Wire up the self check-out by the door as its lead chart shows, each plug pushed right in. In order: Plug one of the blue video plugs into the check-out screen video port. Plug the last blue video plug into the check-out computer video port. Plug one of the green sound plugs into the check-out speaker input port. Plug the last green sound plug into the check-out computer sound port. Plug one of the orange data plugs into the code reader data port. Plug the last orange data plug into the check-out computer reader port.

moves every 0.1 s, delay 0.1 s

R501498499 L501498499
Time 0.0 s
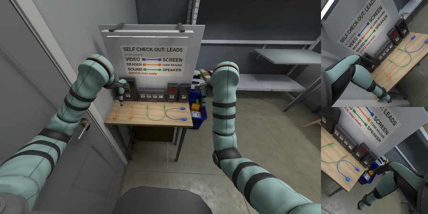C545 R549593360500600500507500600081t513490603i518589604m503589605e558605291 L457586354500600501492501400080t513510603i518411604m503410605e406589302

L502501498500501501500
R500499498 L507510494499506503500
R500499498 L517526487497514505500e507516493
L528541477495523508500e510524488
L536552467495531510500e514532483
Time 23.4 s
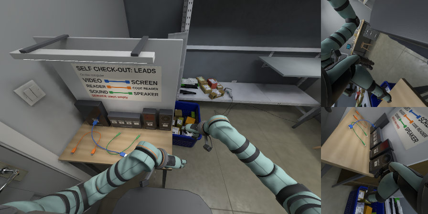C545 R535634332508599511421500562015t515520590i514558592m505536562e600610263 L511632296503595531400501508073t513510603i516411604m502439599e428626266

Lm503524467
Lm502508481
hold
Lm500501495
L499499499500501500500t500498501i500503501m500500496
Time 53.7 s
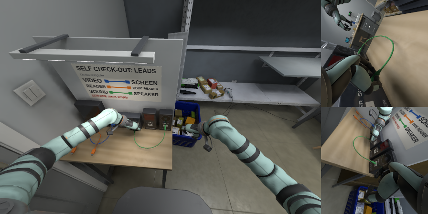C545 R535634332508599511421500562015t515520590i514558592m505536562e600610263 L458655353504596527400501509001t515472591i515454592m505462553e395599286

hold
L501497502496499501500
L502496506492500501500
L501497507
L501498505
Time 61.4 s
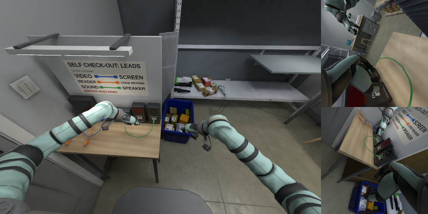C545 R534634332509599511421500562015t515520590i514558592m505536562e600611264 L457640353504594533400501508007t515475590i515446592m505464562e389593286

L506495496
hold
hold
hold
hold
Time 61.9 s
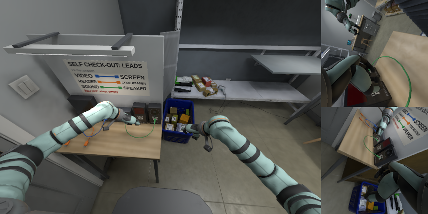C545 R535634332508599511421499562015t515520590i514558592m505536562e599610264 L458639353503594534400500508007t515475590i515446592m505464562e388593287

hold
L490498497t499506500i499495500
L480497493t499507501i499494500
L469497490499499500500t499506500
L458498489498499500500
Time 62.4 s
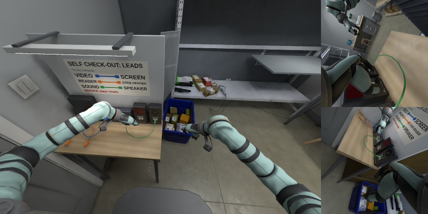C545 R535634331508599511421500562015t515520590i514558592m505536562e600610263 L452639351504594533400501508014t514480591i514442592m505464562e384591281

L450499488497499500500t500501500
L446499488
L446499488498499500500
L447498488497499501500
L448498488497499501500
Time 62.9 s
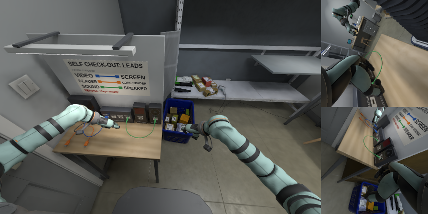C545 R535634332508599511421500562015t515520590i514558592m505536562e601610263 L423639345503596529400502506017t514481591i514440592m505464562e374583269

L448499488498499500500
L446499488498499500500
L447501489498499501500
L454509490498499501500
L463518492498499501500
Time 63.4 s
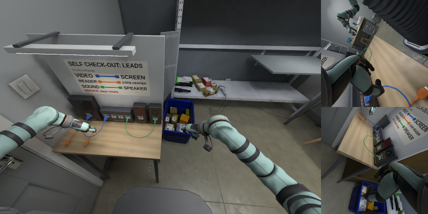C545 R535634332508599511421500562015t515520590i514558592m505536562e601610263 L394640339503597526400502504017t514481591i514440592m505464562e370579262

L474527495
L485531498
L492527499
L496519500
L499510499
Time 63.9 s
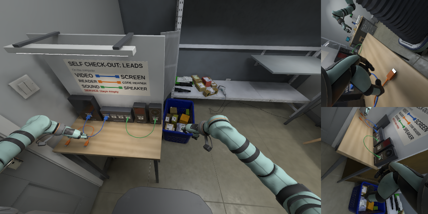C545 R535634332508599511421500562015t515520590i514558592m505536562e601610263 L382655338503597524400502504017t514481591i514440592m505464562e374587265

hold
hold
hold
hold
hold
L502498500
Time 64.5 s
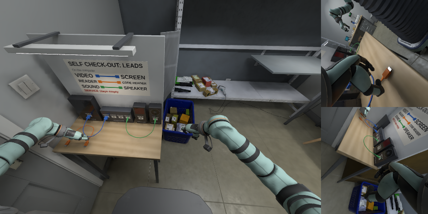C545 R535634332508599511421500562015t515520590i514558592m505536562e601610263 L382657338502597524400501504017t514481591i514440592m505464562e375588265

hold
L502498499
hold
hold
L503504498500505500500
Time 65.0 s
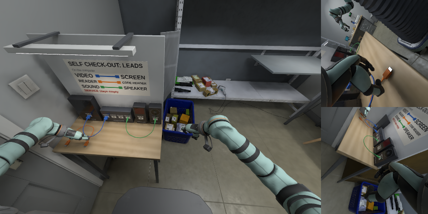C545 R535634332508599511421500562015t515520590i514558592m505536562e601610263 L382656338502597524400501504017t514481591i514440592m505464562e375588265

L504510497500509500500
L504514498500508500500
L503516498500506500500t500497500i500503500
L502514498t501495500i501505500
L502510498500501501500i501505500
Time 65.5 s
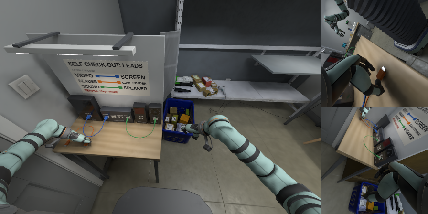C545 R535634332508599511421500562015t515520590i514558592m505536562e601610263 L384665337506597524401502516014t514479591i514443592m505464562e379593270

L501504499i501505500
Lt500498500i500505500
Lt500498500i500505500
Lt500498500i500505500
Lt500499498i501503498
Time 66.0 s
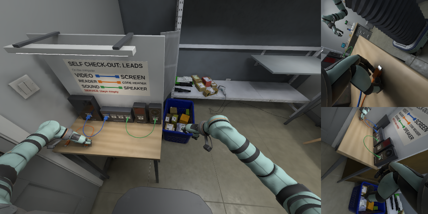C545 R535634332508599511421500562015t515520590i514558592m505536562e601610263 L384666337505597523401501516007t514476591i515449592m505464562e380593271

Lt501491495i502509494m500500498
Lt502484492i503515490m500500497
Lt502482491i503515490
Lt502481490i503517489m500500497
Lm500500497
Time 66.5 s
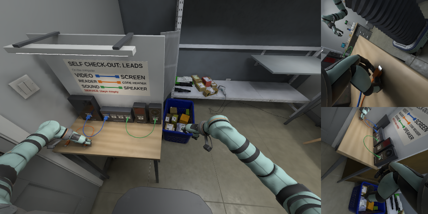C545 R535634332508599511421500562015t515520590i514558592m505536562e601610263 L384666337505597523401501516006t514475590i516450591m505464559e380593271

hold
Li503518489m500500497
L502497499
L507492499
L513487498m500500498
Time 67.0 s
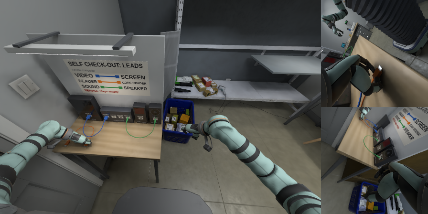C545 R535634332508599511421500562015t515520590i514558592m505536562e601610263 L385665337505597523401501516005t514475591i515450592m505464555e379593269

L519487498500496500500
L524490497500491500500
L530493496500483499500t503481489m500499499e490495479
L537497494500477499500
L541498493500475500500
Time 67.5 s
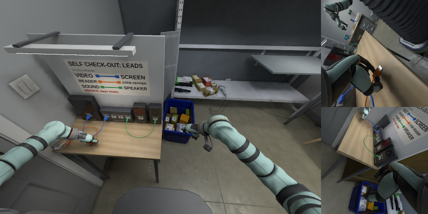C545 R535634332508599511421500562015t515520590i514558592m505536562e601610263 L399662336498597523400500492006t515475591i515450592m505463553e374590259

L542498494501474500500
L543499495501473500500
L544499496501473499500
L545498496501474498500
L545498497501474499500
